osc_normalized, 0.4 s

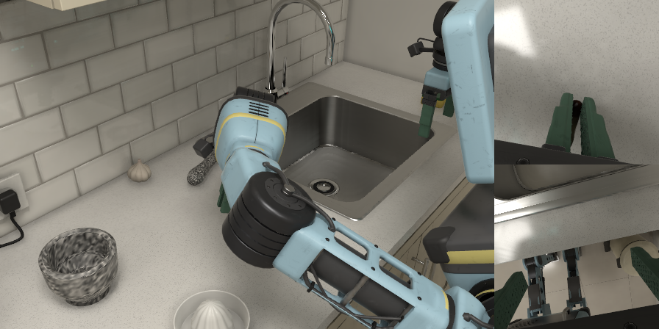R 370 -210 182, 0 0 -100, 0 -100 0, 110. L 606 195 77, 13 24 -96, 88 -48 0, 10. Camera 41 762 686, 56 -63 -54, -75 -66 -1

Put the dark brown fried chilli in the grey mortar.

[0.000, 0.000, 0.000, 0.000, 0.000, 0.000, -1.00, 0.008, 0.019, 0.029, 0.009, -0.004, -0.007, 0.86]
